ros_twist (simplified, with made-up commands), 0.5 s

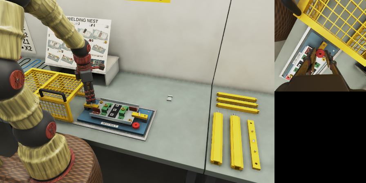R 413 7 921, 0 0 -100, 83 56 0, 32. Camera -364 -461 1603, 77 22 -60, 25 -97 -2

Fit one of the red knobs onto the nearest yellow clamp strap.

twist: {linear: {x: 0.000, y: 0.000, z: -0.038}, angular: {x: 0.00, y: 0.00, z: 0.00}}
gripper: {position: 0.024}
